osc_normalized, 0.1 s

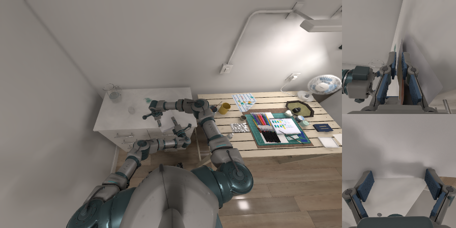R 537 -31 843, 0 0 -100, -99 -14 0, 90. L 505 -158 876, 99 13 -10, -8 -19 -98, 10. Base. Head -15 58. Camera 63 -20 1700, 51 -14 -85, -26 -97 0

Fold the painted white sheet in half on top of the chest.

[0.000, 0.000, 0.000, 0.000, 0.000, 0.000, -0.86, 0.000, 0.000, 0.000, 0.000, 0.000, 0.000, 0.71, 0.000, 0.000, 0.000, 0.000, 0.000]
